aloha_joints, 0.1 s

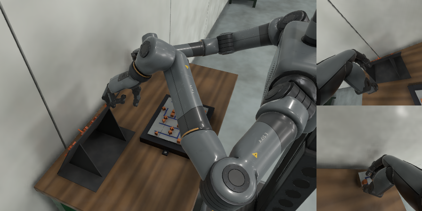R joints 52 23 -46 63 15 -81 78, 737 -173 60, 0 0 -100, 80 -60 0, 26, tips 17 26 123, 25 68 124, 6 68 125, -13 41 67. L joints 33 84 -17 132 62 -91 71, 530 300 293, 0 0 -100, -94 -35 0, 52, tips 17 -13 124, 27 -81 125, 6 -81 125, -13 -40 66. Torso joints 689. Base. Camera 194 770 836, 30 -65 -70, -91 -41 -1
[0.572, 1.458, -0.303, 2.295, 1.075, -1.584, 1.231, 0.54, 0.017, -0.013, 0.124, 0.027, -0.081, 0.125, 0.006, -0.081, 0.125, -0.013, -0.040, 0.066, 0.913, 0.398, -0.798, 1.098, 0.270, -1.409, 1.366, 0.27, 0.017, 0.026, 0.123, 0.025, 0.068, 0.124, 0.006, 0.068, 0.125, -0.013, 0.041, 0.067, 0.689, 0.000, 0.000, 0.000]

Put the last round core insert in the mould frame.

[0.574, 1.457, -0.306, 2.296, 1.073, -1.584, 1.229, 0.54, 0.017, -0.013, 0.124, 0.027, -0.081, 0.125, 0.006, -0.082, 0.125, -0.013, -0.040, 0.067, 0.911, 0.394, -0.801, 1.089, 0.268, -1.401, 1.368, 0.27, 0.017, 0.026, 0.123, 0.025, 0.068, 0.125, 0.006, 0.068, 0.125, -0.013, 0.040, 0.068, 0.688, 0.000, 0.000, 0.000]
